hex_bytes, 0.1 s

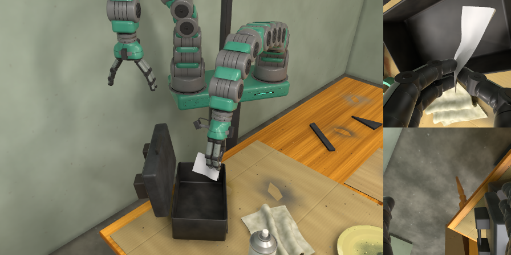R -199 514 1032, 0 100 0, 98 0 -18, 126, tips 0 -75 146, 12 74 147, -12 74 147. L 67 682 809, -13 94 -32, 43 34 83, 0, tips 0 20 144, 12 4 144, -12 5 144. Camera 841, 0 56 83, 100 0 0

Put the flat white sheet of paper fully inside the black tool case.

80080080080080080000080080080080080080080080080081680B91885A80079DFF0800800800800800800800800800
